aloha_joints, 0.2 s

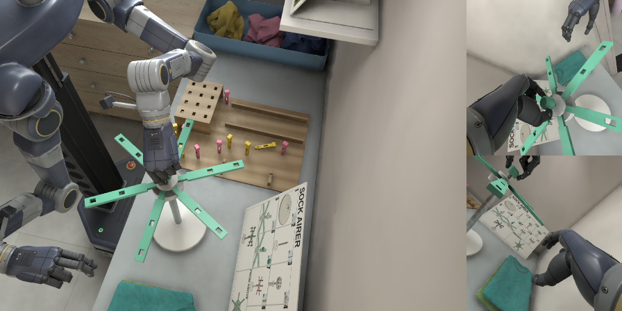R joints 105 18 -10 109 85 -108 -64, 255 -476 1048, 59 -2 -81, 80 21 57, 70, tips 15 4 125, 24 89 126, 6 89 125, -10 40 66, -21 39 60. L joints -21 77 -50 80 52 -90 6, 388 -226 1143, 15 4 -99, -25 97 0, 15, tips 14 -26 124, 15 -68 125, 6 -45 64, -10 -43 56, -22 -42 51. Torso joints 625. Base. Camera 623 -575 1893, -10 50 -86, 97 25 3
[-0.361, 1.352, -0.877, 1.402, 0.906, -1.570, 0.097, 0.16, 0.014, -0.026, 0.124, 0.015, -0.068, 0.125, 0.006, -0.045, 0.064, -0.010, -0.043, 0.056, -0.022, -0.042, 0.051, 1.838, 0.322, -0.178, 1.904, 1.488, -1.887, -1.121, 0.73, 0.015, 0.004, 0.125, 0.024, 0.089, 0.126, 0.006, 0.089, 0.125, -0.010, 0.040, 0.066, -0.021, 0.039, 0.060, 0.625, 0.000, 0.000, 0.000]

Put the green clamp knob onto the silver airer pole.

[-0.361, 1.349, -0.878, 1.404, 0.904, -1.568, 0.098, 0.00, 0.015, -0.033, 0.122, 0.016, -0.060, 0.123, 0.006, -0.045, 0.063, -0.010, -0.043, 0.056, -0.021, -0.041, 0.052, 1.838, 0.322, -0.178, 1.904, 1.488, -1.887, -1.122, 0.74, 0.015, 0.004, 0.125, 0.024, 0.089, 0.126, 0.006, 0.089, 0.125, -0.010, 0.041, 0.066, -0.021, 0.039, 0.060, 0.625, 0.000, 0.000, 0.000]
